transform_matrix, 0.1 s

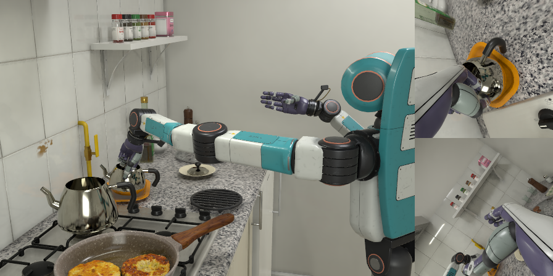R 612 -72 323, -5 98 17, 100 4 7, 93, tips 15 -10 122, 21 103 119, 4 105 123, -13 105 119, -28 101 98. L 709 490 91, -12 53 -84, -85 39 37, 0, tips 15 -44 121, 24 -56 122, 6 -57 122, -8 -29 64, -17 -31 57. Camera -703 993 616, 83 -49 -26, -51 -86 -1
right matrix: -0.066 0.997 -0.050 0.612 -0.177 0.038 0.984 -0.072 0.982 0.074 0.174 0.323; gripper: 0.093; thumb: 0.015 -0.010 0.122; index: 0.021 0.103 0.119; middle: 0.004 0.105 0.123; ring: -0.013 0.105 0.119; little: -0.028 0.101 0.098
left matrix: -0.520 -0.846 -0.117 0.709 -0.751 0.388 0.534 0.490 -0.407 0.366 -0.837 0.091; gripper: 0.000; thumb: 0.015 -0.044 0.121; index: 0.024 -0.056 0.122; middle: 0.006 -0.057 0.122; ring: -0.008 -0.029 0.064; little: -0.017 -0.031 0.057

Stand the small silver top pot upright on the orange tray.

right matrix: -0.067 0.996 -0.050 0.612 -0.177 0.038 0.984 -0.073 0.982 0.075 0.174 0.323
left matrix: -0.518 -0.848 -0.114 0.709 -0.753 0.389 0.531 0.489 -0.406 0.361 -0.839 0.087; thumb: 0.022 -0.074 0.102; index: 0.021 -0.043 0.117; middle: 0.005 -0.037 0.109; ring: -0.008 -0.029 0.062; little: -0.016 -0.031 0.058
